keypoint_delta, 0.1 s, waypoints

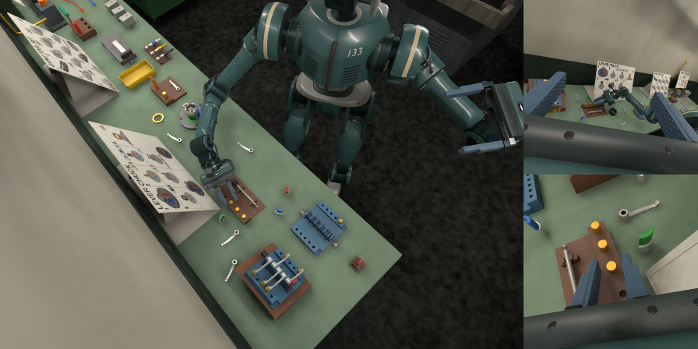R -185 1016 402, 37 64 -67, -87 0 -49, 28. L 358 561 378, -99 7 -12, -13 -22 97, 110. Base. Camera 1062, -7 90 44, 100 7 0

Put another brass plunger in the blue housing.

R500504499500500499500499500 L500500500 B500500500
